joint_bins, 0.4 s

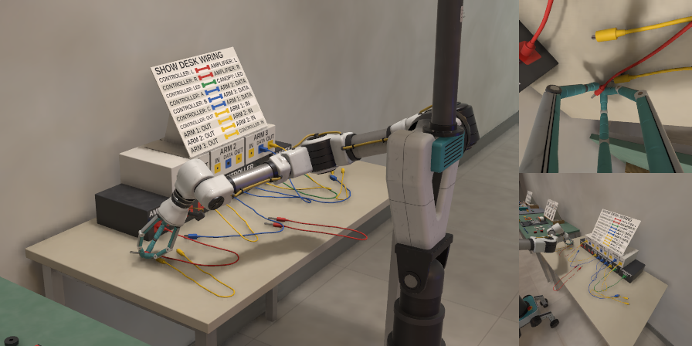R joints 72 1 -89 72 43 -66 -42, 734 183 17, 49 18 -85, -49 87 -10, 7, tips 0 -19 198, -2 0 197, -8 0 200. Torso joints 351. Base. Camera -568 1484 940, 54 -76 -35, -81 -58 1

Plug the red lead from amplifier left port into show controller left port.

131 142 133 155 126 115 137 35 128 128 128 128 128 128 128 128 128 128 128 128 128
